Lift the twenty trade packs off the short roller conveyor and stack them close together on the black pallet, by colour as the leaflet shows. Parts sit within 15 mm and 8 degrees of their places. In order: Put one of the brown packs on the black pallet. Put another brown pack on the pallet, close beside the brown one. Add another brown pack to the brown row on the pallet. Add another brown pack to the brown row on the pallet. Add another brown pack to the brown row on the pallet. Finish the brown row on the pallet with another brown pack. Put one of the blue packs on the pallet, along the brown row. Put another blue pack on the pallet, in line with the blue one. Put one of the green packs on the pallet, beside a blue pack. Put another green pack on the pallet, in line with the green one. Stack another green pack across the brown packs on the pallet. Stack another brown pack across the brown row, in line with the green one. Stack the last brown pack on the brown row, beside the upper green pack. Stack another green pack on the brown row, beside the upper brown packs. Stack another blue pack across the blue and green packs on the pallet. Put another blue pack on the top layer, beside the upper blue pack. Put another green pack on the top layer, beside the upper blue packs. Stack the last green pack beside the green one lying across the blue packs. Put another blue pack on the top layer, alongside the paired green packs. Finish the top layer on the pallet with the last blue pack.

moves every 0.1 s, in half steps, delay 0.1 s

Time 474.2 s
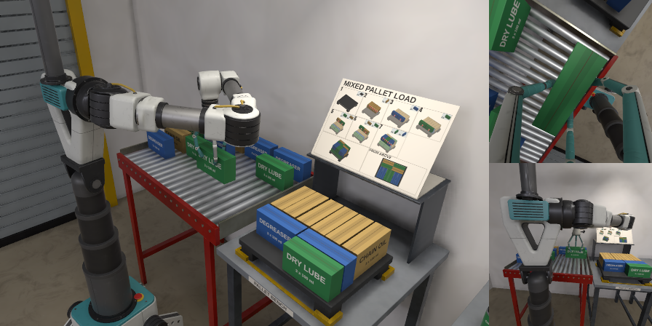C527 R473663576502600502424503435077t500459703i541523699m459523699e494596489

R556474381
R555474383
R553474382
R554478380
R554482380
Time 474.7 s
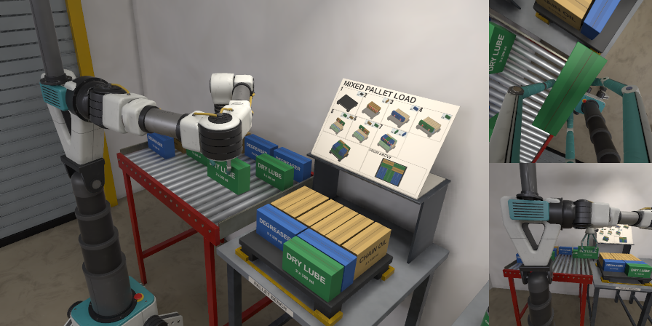C527 R486659549502600502425503434077t500459703i541523699m459523699e480590460

R554486380e413478398
R554490380e411484408
R554494380
R554496379
R551502382498502498500
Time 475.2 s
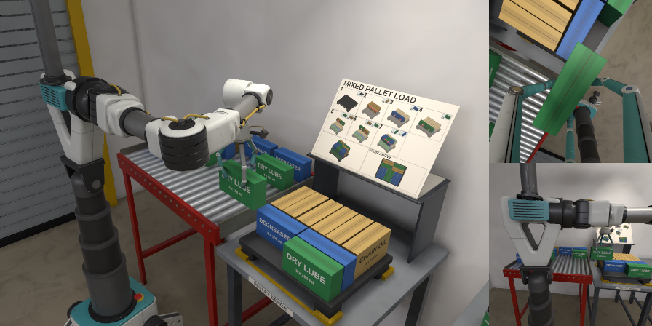C527 R498658523502600502424502435077t500459703i541523699m459523699e461586440

R548512389
R540536406e448494467
R533560423e459500473
R524584442e478502487
R517598457e493502496
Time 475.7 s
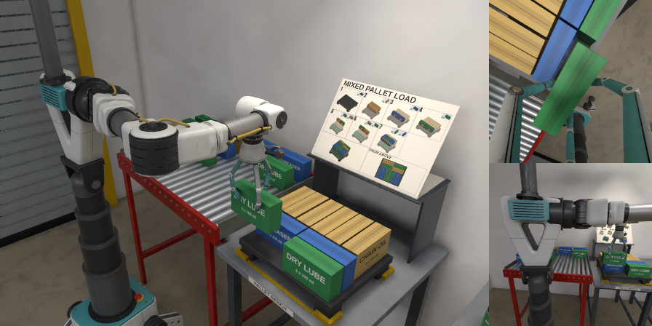C527 R508668503502600502424503435077t500459703i541523699m459523699e450584433

R510590470e500502500
R506570479e502504500
R502538488
hold
R498500500
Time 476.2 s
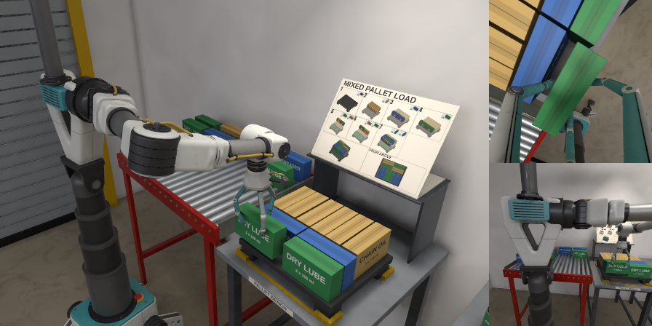C527 R510682498502600501424502435077t500459703i541523699m459523699e451585433

hold
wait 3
R497494504
R499492504
hold
R497494504
